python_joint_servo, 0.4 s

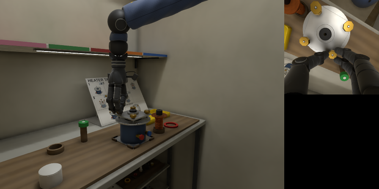R joints 109 20 -127 78 -64 23 34, 922 -156 157, 1 0 -100, -40 91 0, 13, tips 0 -19 176, 15 17 177, -15 17 177. Torso joints 724. Base. Camera 369 310 344, 66 -73 -17, -74 -67 1
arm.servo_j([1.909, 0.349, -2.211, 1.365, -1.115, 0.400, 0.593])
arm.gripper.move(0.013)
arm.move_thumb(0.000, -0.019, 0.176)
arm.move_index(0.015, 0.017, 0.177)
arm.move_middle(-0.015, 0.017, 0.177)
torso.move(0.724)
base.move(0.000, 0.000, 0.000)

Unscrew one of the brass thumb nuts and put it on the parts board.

arm.servo_j([1.980, 0.299, -2.364, 1.390, -0.968, 0.484, -0.171])
arm.gripper.move(0.000)
arm.move_thumb(0.000, -0.009, 0.172)
arm.move_index(0.015, 0.009, 0.175)
arm.move_middle(-0.015, 0.010, 0.175)
